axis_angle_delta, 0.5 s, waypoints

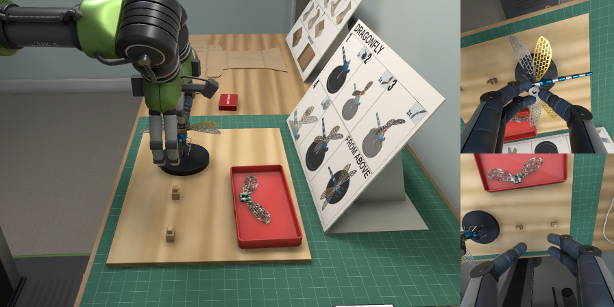R 490 -226 159, 0 0 -100, -1 -100 0, 32, tips 0 -25 145, 12 24 147, -12 24 147. L 501 -41 116, 0 -1 -100, 33 94 -1, 6, tips 0 10 144, 12 -17 148, -12 -8 144. Base. Camera 569 -835 544, 3 84 -54, 100 -4 0

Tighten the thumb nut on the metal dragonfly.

right position: 0.0 0.0 0.0; rotation: -0.10 -0.05 0.99 0.7; gripper: 3.3; thumb: 0.0 0.0 0.0; index: 0.0 0.0 0.0; middle: 0.0 0.1 0.0
left rotation: 0.95 -0.26 0.16 0.7; gripper: 2.3; thumb: 0.0 1.2 0.1; index: 0.0 -0.9 0.0; middle: 0.0 -1.2 0.1
base: 0.0 0.0 0.0
